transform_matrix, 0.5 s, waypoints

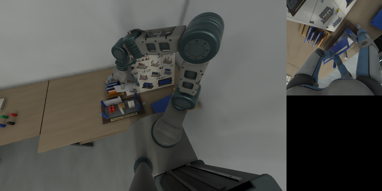R 396 159 228, 4 16 -99, -98 17 -1, 0, tips 0 -8 156, 98 0 156, 0 8 157, -97 0 156. Base. Head -17 62. Camera 2 144 787, 45 -14 -88, -29 -96 0
matrix: -0.168 -0.985 0.039 0.396 -0.972 0.172 0.161 0.159 -0.165 -0.011 -0.986 0.228; gripper: 0.000; thumb: 0.000 -0.008 0.156; index: 0.098 0.000 0.156; middle: 0.000 0.008 0.157; ring: -0.097 0.000 0.156
base: 0.000 0.000 0.000
head: -0.295 1.081

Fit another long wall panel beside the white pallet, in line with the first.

matrix: -0.029 -1.000 0.003 0.377 -0.988 0.029 0.153 0.150 -0.153 0.002 -0.988 0.220; thumb: 0.000 0.013 0.142; middle: 0.000 -0.027 0.129; ring: -0.098 0.000 0.156
head: -0.292 1.081
